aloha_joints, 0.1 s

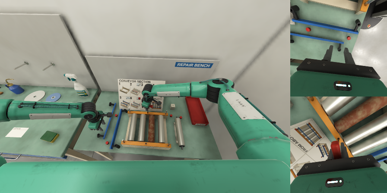R joints 76 17 -105 86 -103 71 8, 573 -23 1011, 0 0 -100, -90 44 0, 15. L joints 88 60 -125 124 66 -60 -24, 413 294 1032, 0 -1 -100, -100 7 -1, 37. Torso joints 887. Base. Camera 134 1 1675, 65 -1 -76, -1 -100 0
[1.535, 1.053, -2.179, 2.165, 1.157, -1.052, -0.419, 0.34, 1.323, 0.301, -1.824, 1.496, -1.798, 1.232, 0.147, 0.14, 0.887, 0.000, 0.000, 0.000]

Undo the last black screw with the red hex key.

[1.536, 1.053, -2.178, 2.164, 1.158, -1.052, -0.419, 0.34, 1.343, 0.295, -1.856, 1.498, -1.778, 1.209, -0.362, 0.00, 0.887, 0.000, 0.000, 0.000]
